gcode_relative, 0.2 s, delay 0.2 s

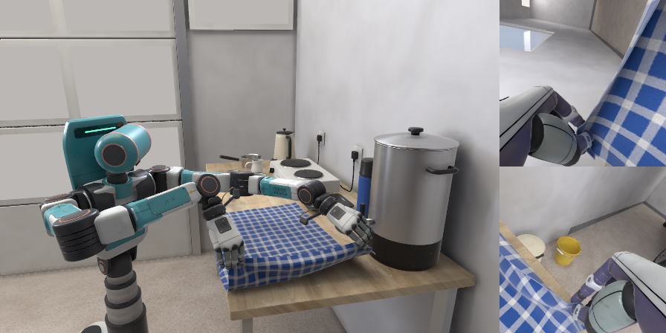R 611 -4 986, 5 17 -98, 88 -47 -4, 0, tips 16 44 121, 23 54 121, 2 48 123, -12 47 119, -28 50 106. L 869 283 985, 62 31 -72, -66 70 -26, 0, tips 19 -51 119, 21 -63 123, 4 -45 121, -13 -50 120, -28 -53 107. Camera 1087 -608 1478, -56 78 -28, 82 57 -2

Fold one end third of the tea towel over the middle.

T1 G91 G1 X-32.5 Y18.5 Z17.0 A0.2 B1.2 C0.8 S0.6
T2 G91 G1 X-32.0 Y18.1 Z19.0 A-1.2 B1.2 C0.5 S0.3
